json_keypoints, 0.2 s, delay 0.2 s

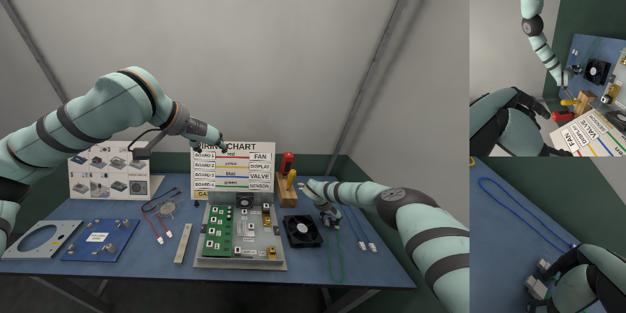R 536 -388 17, 0 0 -100, -34 -94 0, 18, tips 13 17 105, 13 60 105, 5 37 63. L 464 74 428, 57 0 -82, 0 100 0, 33, tips 13 -8 105, 13 -71 105, 5 -36 62. Base. Camera 124 3 643, 82 3 -57, 3 -100 0
{"right": {"points": [535.6, -388.4, 137.4, 542.5, -370.4, 17.4, 529.4, -406.5, 17.4], "thumb": [13.1, 17.2, 104.6], "index": [13.4, 59.9, 105.2], "middle": [5.1, 36.6, 62.5]}, "left": {"points": [396.2, 74.1, 526.5, 464.1, 100.7, 427.6, 464.0, 47.3, 427.6], "thumb": [12.9, -7.7, 104.8], "index": [13.1, -70.9, 105.4], "middle": [5.2, -36.4, 62.4]}, "base": [0.0, 0.0, 0.000]}

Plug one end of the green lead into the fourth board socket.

{"right": {"points": [535.7, -388.4, 131.6, 541.1, -375.8, 11.6, 531.8, -401.4, 11.6], "thumb": [13.2, 27.9, 102.8], "index": [13.4, 51.1, 103.3], "middle": [5.2, 36.7, 60.5]}, "left": {"points": [396.3, 74.1, 526.5, 464.2, 100.7, 427.5, 464.1, 47.2, 427.5], "thumb": [12.9, -7.6, 104.8], "index": [13.2, -71.1, 105.4], "middle": [5.2, -36.4, 61.7]}, "base": [0.2, 0.0, 0.001]}
